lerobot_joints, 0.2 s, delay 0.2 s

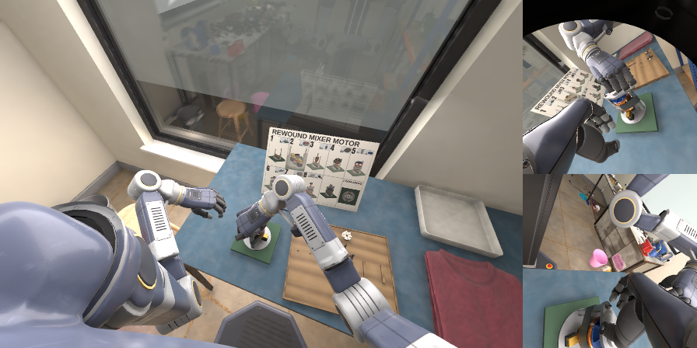R joints -25 33 -24 71 49 -92 -88, 339 149 136, 10 10 -99, -73 68 0, 7, tips 18 31 106, 18 62 107, 7 44 74, -10 40 66, -21 39 60. L joints 48 8 -2 99 52 -114 -89, 350 286 154, 10 -18 -98, -46 87 -21, 19, tips 15 -30 125, 21 -64 125, 4 -65 126, -12 -65 122, -28 -67 109. Torso joints 708. Base. Camera 105 28 764, 60 22 -77, 34 -94 0
{"right_j1.pos": -24.8, "right_j2.pos": 32.7, "right_j3.pos": -23.5, "right_j4.pos": 71.1, "right_j5.pos": 49.4, "right_j6.pos": -92.5, "right_j7.pos": -87.6, "right_grip.pos": 7, "right_thumb_x.pos": 17.7, "right_thumb_y.pos": 31.4, "right_thumb_z.pos": 106.4, "right_index_x.pos": 18.2, "right_index_y.pos": 62.3, "right_index_z.pos": 107.3, "right_middle_x.pos": 6.6, "right_middle_y.pos": 43.7, "right_middle_z.pos": 74.3, "right_ring_x.pos": -10.3, "right_ring_y.pos": 40.2, "right_ring_z.pos": 65.7, "right_little_x.pos": -21.1, "right_little_y.pos": 38.9, "right_little_z.pos": 59.8, "left_j1.pos": 48.1, "left_j2.pos": 7.6, "left_j3.pos": -2.0, "left_j4.pos": 99.2, "left_j5.pos": 52.2, "left_j6.pos": -114.2, "left_j7.pos": -88.9, "left_grip.pos": 20, "left_thumb_x.pos": 15.0, "left_thumb_y.pos": -29.9, "left_thumb_z.pos": 124.6, "left_index_x.pos": 21.0, "left_index_y.pos": -64.0, "left_index_z.pos": 125.3, "left_middle_x.pos": 4.1, "left_middle_y.pos": -64.5, "left_middle_z.pos": 125.5, "left_ring_x.pos": -12.4, "left_ring_y.pos": -65.2, "left_ring_z.pos": 121.7, "left_little_x.pos": -27.6, "left_little_y.pos": -67.4, "left_little_z.pos": 109.5, "t1.pos": 708.1, "forward.pos": 0.0, "left.pos": 0.0, "turn_left.pos": 0.0}

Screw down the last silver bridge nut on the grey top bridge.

{"right_j1.pos": -24.8, "right_j2.pos": 32.9, "right_j3.pos": -23.4, "right_j4.pos": 70.2, "right_j5.pos": 50.0, "right_j6.pos": -92.4, "right_j7.pos": -88.8, "right_grip.pos": 7, "right_thumb_x.pos": 17.7, "right_thumb_y.pos": 31.2, "right_thumb_z.pos": 106.4, "right_index_x.pos": 18.2, "right_index_y.pos": 62.1, "right_index_z.pos": 107.3, "right_middle_x.pos": 6.6, "right_middle_y.pos": 43.9, "right_middle_z.pos": 73.7, "right_ring_x.pos": -10.3, "right_ring_y.pos": 40.3, "right_ring_z.pos": 65.6, "right_little_x.pos": -20.9, "right_little_y.pos": 38.8, "right_little_z.pos": 59.8, "left_j1.pos": 48.0, "left_j2.pos": 7.6, "left_j3.pos": -2.0, "left_j4.pos": 99.2, "left_j5.pos": 52.2, "left_j6.pos": -114.2, "left_j7.pos": -88.9, "left_grip.pos": 20, "left_thumb_x.pos": 15.1, "left_thumb_y.pos": -29.5, "left_thumb_z.pos": 124.7, "left_index_x.pos": 21.0, "left_index_y.pos": -64.1, "left_index_z.pos": 125.3, "left_middle_x.pos": 4.1, "left_middle_y.pos": -64.4, "left_middle_z.pos": 126.1, "left_ring_x.pos": -12.5, "left_ring_y.pos": -65.7, "left_ring_z.pos": 121.7, "left_little_x.pos": -27.5, "left_little_y.pos": -67.3, "left_little_z.pos": 109.4, "t1.pos": 708.1, "forward.pos": -0.1, "left.pos": 0.0, "turn_left.pos": 0.0}
